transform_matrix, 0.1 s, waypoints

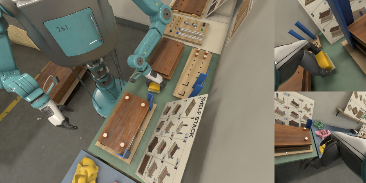R 433 -163 221, -1 25 -97, 100 -1 -1, 47, tips 16 4 125, 16 89 125, 6 44 74. L 376 283 65, 2 3 -100, -64 -77 -3, 62, tips 15 -4 124, 24 -81 125, 6 -81 126. Base. Camera 719 62 808, -43 13 -89, 41 91 -6
right matrix: 0.014 1.000 -0.010 0.433 0.968 -0.011 0.249 -0.163 0.249 -0.013 -0.968 0.221; gripper: 0.047; thumb: 0.016 0.004 0.125; index: 0.016 0.089 0.125; middle: 0.006 0.044 0.074
left matrix: 0.771 -0.636 0.017 0.376 -0.636 -0.771 0.027 0.283 -0.004 -0.031 -1.000 0.065; gripper: 0.062; thumb: 0.015 -0.004 0.124; index: 0.024 -0.081 0.125; middle: 0.006 -0.081 0.126
base: 0.000 0.000 0.000

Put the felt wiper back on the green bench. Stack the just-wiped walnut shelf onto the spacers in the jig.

right matrix: 0.009 1.000 -0.005 0.432 0.969 -0.007 0.248 -0.163 0.248 -0.007 -0.969 0.221; index: 0.016 0.089 0.126
left matrix: 0.772 -0.636 0.021 0.382 -0.636 -0.771 0.026 0.280 -0.001 -0.033 -0.999 0.034; gripper: 0.048; thumb: 0.017 -0.031 0.122; index: 0.023 -0.067 0.124; middle: 0.007 -0.069 0.123
